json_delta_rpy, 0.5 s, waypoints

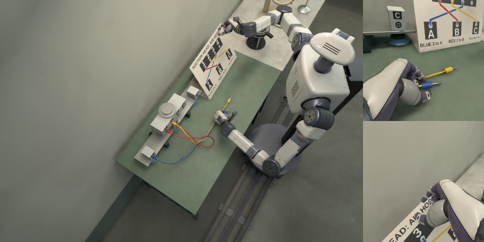R 499 -441 326, 77 1 -64, 0 -100 0, 16, tips 15 25 124, 15 69 125, 6 44 74, -10 40 66, -21 39 60. L 450 -27 14, -40 -55 -73, -81 59 0, 11, tips 15 -29 124, 15 -65 126, 6 -44 74, -10 -40 66, -22 -39 60. Base. Camera 593 781 1549, 8 -44 -90, -100 -5 -7

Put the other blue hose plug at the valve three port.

{"right": {"position": {"x": -0.3, "y": -0.2, "z": 0.1}, "thumb": {"thumb_x": 0.0, "thumb_y": -0.2, "thumb_z": -0.5}, "index": {"index_x": -0.1, "index_y": -0.6, "index_z": -0.1}, "middle": {"middle_x": -0.1, "middle_y": 0.2, "middle_z": 0.3}, "little": {"little_x": 0.2, "little_y": 0.0, "little_z": 0.1}}, "left": {"position": {"x": 1.3, "y": -0.6, "z": -3.0}, "rotation": {"roll": 0.1, "pitch": 0.1, "yaw": 0.0}, "grip": 0.00, "thumb": {"thumb_x": -0.2, "thumb_y": -8.0, "thumb_z": 0.1}, "index": {"index_x": 1.1, "index_y": 11.2, "index_z": -0.7}, "middle": {"middle_x": -0.1, "middle_y": 0.1, "middle_z": 0.0}, "ring": {"ring_x": -0.2, "ring_y": 0.4, "ring_z": -0.7}, "little": {"little_x": 0.4, "little_y": 0.3, "little_z": -0.8}}}
